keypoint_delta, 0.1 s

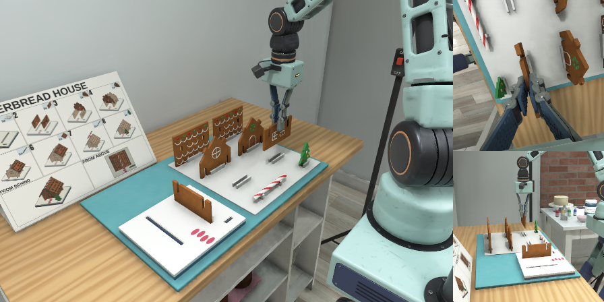R 143 436 890, -1 100 0, -72 -1 69, 6. Base. Camera 579, -1 51 86, 100 2 0

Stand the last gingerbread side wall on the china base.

R486476487498500501508500496 B500500500
